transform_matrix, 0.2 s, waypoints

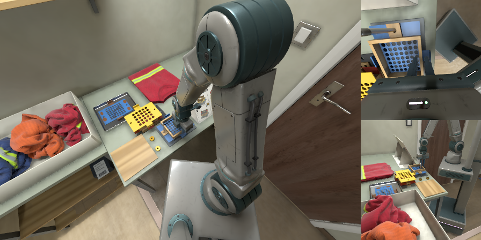R 337 182 71, 0 1 -100, -72 -69 0, 17. Base. Head 6 57. Camera -7 157 703, 54 5 -84, 10 -100 0
matrix: 0.691 -0.722 -0.003 0.337 -0.722 -0.691 0.006 0.182 -0.006 -0.002 -1.000 0.071; gripper: 0.017
base: 0.000 0.000 0.000
head: 0.099 1.000

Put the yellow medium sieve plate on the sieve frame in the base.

matrix: 0.692 -0.722 -0.002 0.347 -0.722 -0.692 0.002 0.194 -0.003 0.000 -1.000 0.102
